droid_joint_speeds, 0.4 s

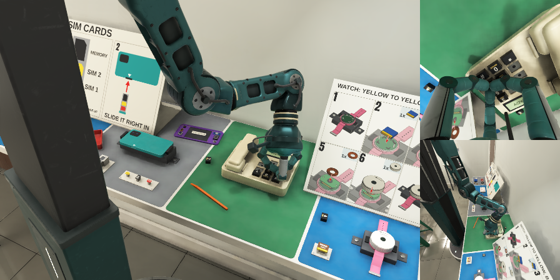R joints 13 13 71 -34 -106 -60, 388 -133 40, 0 0 -100, 73 68 0, 3, tips 0 -11 135, 8 4 135, -8 5 135. Torso joints 841. Base. Camera -268 -554 734, 55 57 -61, 72 -69 0

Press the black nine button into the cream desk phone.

[-0.01, 0.02, -0.10, 0.01, 0.05, 0.04, 0.97, 0.000, -0.001, 0.003, 0.007, 0.004, 0.005, -0.004, 0.004, 0.004, 0.000, 0.000, 0.000, 0.000]
